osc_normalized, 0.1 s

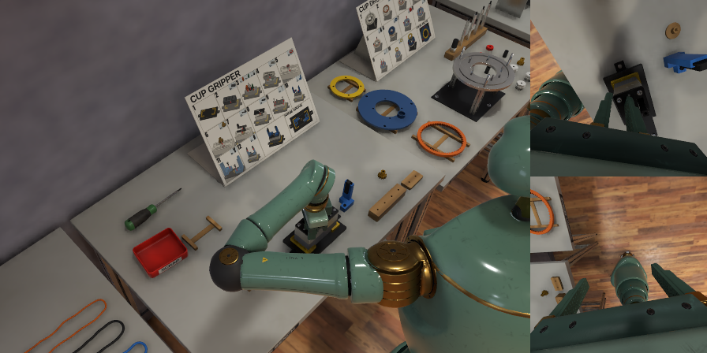R 330 -360 233, -1 0 -100, -77 -64 0, 110. L 355 298 99, 0 0 -100, 100 -7 0, 23. Base. Camera -324 598 1184, 62 -17 -76, -26 -97 0

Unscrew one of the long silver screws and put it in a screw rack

[0.000, 0.000, 0.000, 0.000, 0.000, 0.000, -1.00, 0.001, -0.003, 0.002, 0.001, 0.002, -0.335, 0.58, 0.000, 0.000, 0.000]
